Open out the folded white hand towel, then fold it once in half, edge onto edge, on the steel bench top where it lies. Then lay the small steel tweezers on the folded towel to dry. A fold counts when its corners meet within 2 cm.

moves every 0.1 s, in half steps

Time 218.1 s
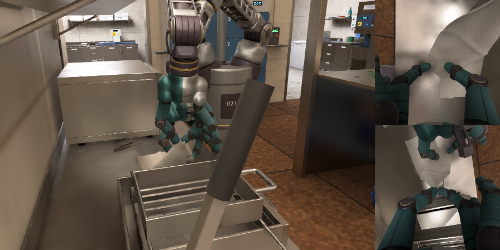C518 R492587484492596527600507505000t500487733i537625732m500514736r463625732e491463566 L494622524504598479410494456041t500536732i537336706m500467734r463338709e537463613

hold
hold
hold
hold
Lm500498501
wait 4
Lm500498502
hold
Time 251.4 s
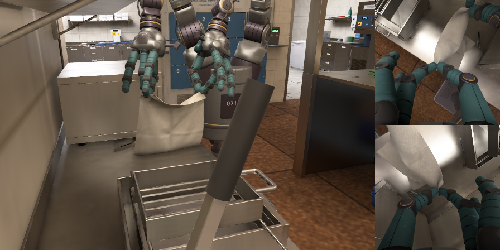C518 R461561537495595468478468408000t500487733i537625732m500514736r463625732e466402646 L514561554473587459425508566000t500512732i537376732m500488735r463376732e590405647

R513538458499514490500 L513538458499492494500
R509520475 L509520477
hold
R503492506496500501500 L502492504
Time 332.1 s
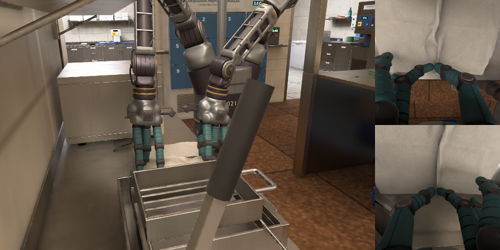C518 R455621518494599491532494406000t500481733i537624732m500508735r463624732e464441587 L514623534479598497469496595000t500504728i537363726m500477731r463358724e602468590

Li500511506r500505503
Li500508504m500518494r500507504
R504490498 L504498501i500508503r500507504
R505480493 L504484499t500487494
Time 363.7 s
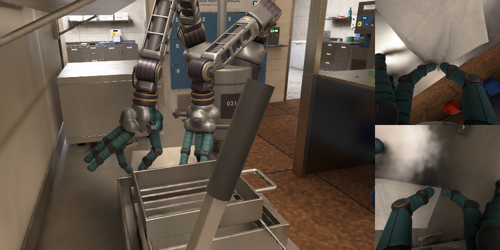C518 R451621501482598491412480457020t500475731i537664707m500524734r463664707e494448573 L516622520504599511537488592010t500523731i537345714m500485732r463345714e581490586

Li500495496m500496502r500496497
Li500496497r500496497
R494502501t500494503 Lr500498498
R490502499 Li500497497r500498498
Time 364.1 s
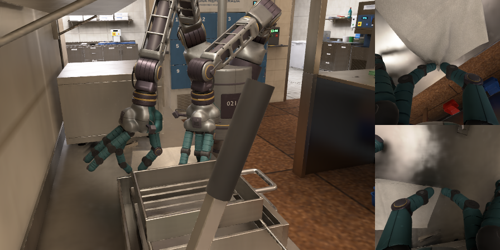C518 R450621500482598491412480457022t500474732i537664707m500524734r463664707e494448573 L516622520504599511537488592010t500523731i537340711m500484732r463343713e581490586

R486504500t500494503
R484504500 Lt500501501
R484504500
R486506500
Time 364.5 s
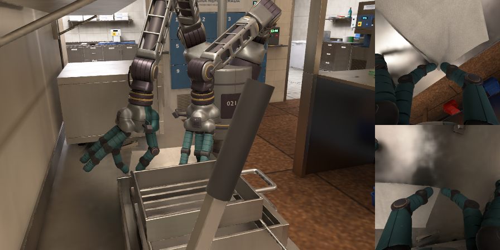C518 R448621500483598491412481457024t500472733i537664707m500524734r463664707e492449573 L515622520504599511537488592012t500524732i537342712m500484732r463342712e581490586

Rt500497501
Rt500498500
Rt500499500
hold
R494504503t500500501 Lr500495496
R492504501
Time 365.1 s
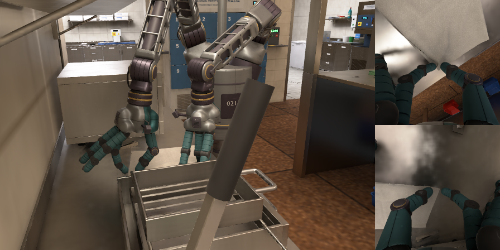C518 R447621499483598491412481457025t500471732i537664707m500524734r463664707e491449573 L515622520504599511537488592012t500524732i537342712m500484733r463341712e581490586

R488502502t500501500
R486502502
R486502502t500502500
R488502502t500502500
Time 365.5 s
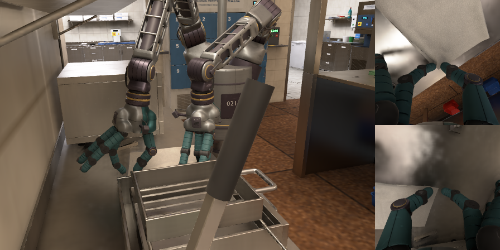C518 R445621499483598491412481457024t500472732i537664707m500524734r463664707e490450573 L515622520504599511537489592012t500524732i537342712m500483733r463337708e581490586

R488502500t500502500
R488502500t500502500
R490502501
hold
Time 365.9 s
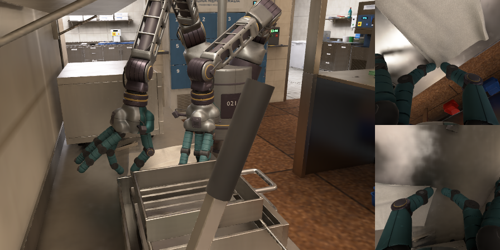C518 R443621498483598491412481457023t500473732i537664707m500524734r463664707e489450573 L515622520504599511537489592013t500524732i537342712m500483733r463337708e581490586

hold
hold
Rt500501499
R494500503
R490500501
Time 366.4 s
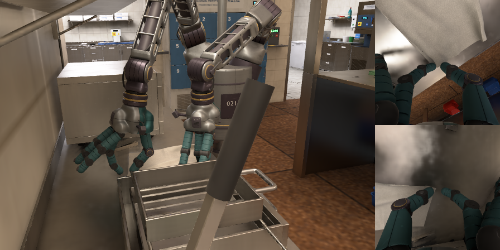C518 R443621498482598491412480457022t500474731i537664707m500524734r463664707e489450573 L515622520504599511537489592013t500524732i537342712m500483733r463337708e581490586

R488500500
R490498501
R490498501
R490498501t500500501
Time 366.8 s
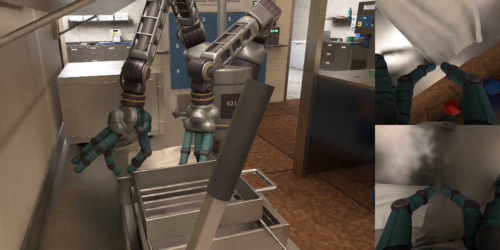C518 R441621498482598491412480457022t500474731i537664707m500524734r463664707e488451573 L515622520504599511537489592013t500524732i537342712m500483733r463337708e581490586

hold
hold
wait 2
R500486502t500499500
R502472504 L504500503
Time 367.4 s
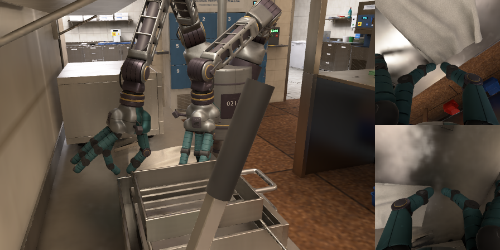C518 R440621498482598491412480457022t500474732i537664707m500524734r463664707e488451573 L515622520504599511537488592012t500524732i537342712m500484733r463337708e581490586

R505452509500496502500 L504490503500500500500
R508438517502492502500 L505480505496500502500i500494494
R510430519502488502500 L505470507495498505500t500503500m500494502
R513434521504488501500 L505464511495496505500t500509500m500489501r500499499
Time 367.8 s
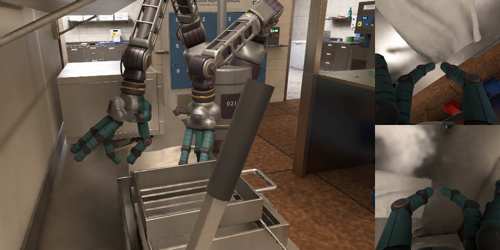C518 R441610500482598490415479452023t500473732i537664707m500524734r463664707e489441579 L516619520503600509537491593016t500524732i537342712m500480734r463337708e584485586

R508458515 L511454521495490511500t500513500m500485501
R503482506 L516448530494484515500t500511500m500488500e574442509
R500498502502500500500 L522446531494482517500i500493494r500499499
L520454530498484514500
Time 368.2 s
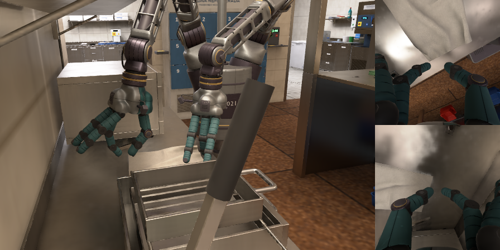C518 R442605501482598491416480449023t500473732i537664707m500524734r463664707e489438581 L518610525494600502528499596042t500536732i537342712m500466735r463336707e597471589

L512468519501490510500
R501494504 Lm500499500
R499496504
hold
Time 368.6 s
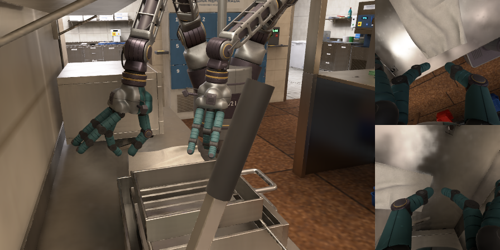C518 R442605502482598491416480449023t500473732i537664707m500524734r463664707e489438581 L519607527489599502524501597044t500537732i537336707m500465735r463336707e603467591

L499498504502498500500
L484508518501486496500
R502494504 L470518530503474492500
L456526538505468489500
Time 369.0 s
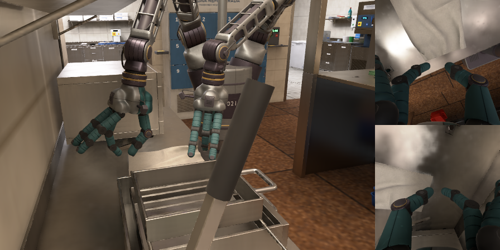C518 R442604502482598491416480449023t500473732i537664707m500524734r463664707e489438581 L516609529492600503514498599045t500537732i537336707m500465735r463336707e597467591

L456528536507466489500
L460528533505468489500
R502496502 L469528528503474492500
L482526520501486496500
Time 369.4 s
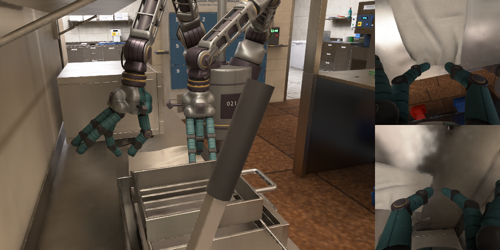C518 R442605501482598491416480449023t500473732i537664707m500524734r463664707e489438581 L508616536499600507489493599045t500538732i537336707m500465735r463336707e583470591

L493524511500496500500
L501522504
L502520502t500502500m500498500
L502512504t500503500
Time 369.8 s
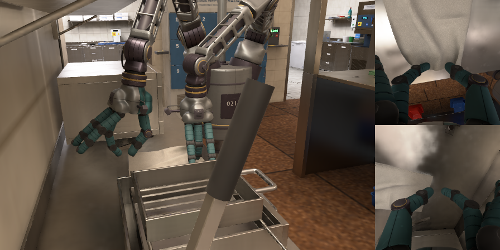C518 R442605501482598491416480449023t500473732i537664707m500524734r463664707e489438581 L507621537499600507487493599045t500538732i537336707m500465735r463336707e581473590

L501504508498500500500t500502500m500498500
L501502510t500504500m500493501
L500500512t500502500m500495501
L502500512t500505500m500491501
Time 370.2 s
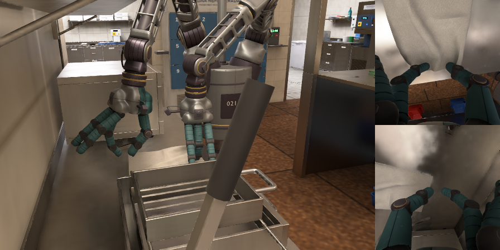C518 R442605501482598491416480449023t500473732i537664707m500524734r463664707e489438581 L507622538499600506487494599051t500541732i537336707m500462734r463336707e580472591

L501502510500500500500t500502500m500493501e501512496
L501502510t500506500m500489501e501514496
L501500510500500500500t500502499m500492501e499512496
L501500510t500506499m500487501
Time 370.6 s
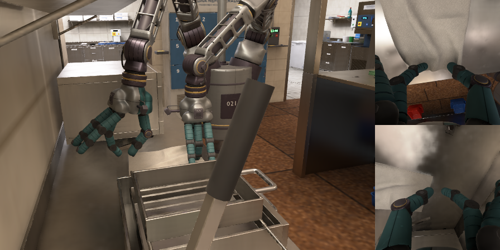C518 R442605501482598491416480449023t500473732i537664707m500524734r463664707e489438581 L506622539499600505487495599061t500546732i537336707m500456734r463336707e581471591

L501500508t500503500m500490502
L501500508t500507500m500487501
L501502510t500504500
L501502510500502500500t500507500m500488501
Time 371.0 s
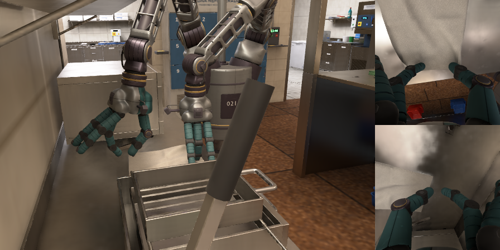C518 R442605501482598491416480449023t500473732i537664707m500524734r463664707e489438581 L506622540499600505487495599075t500551732i537336707m500447734r463336707e581470591

L501502510m500490501
L501502510t500506500m500489501
L501500510t500505500m500490501
L501500510t500505500m500490501
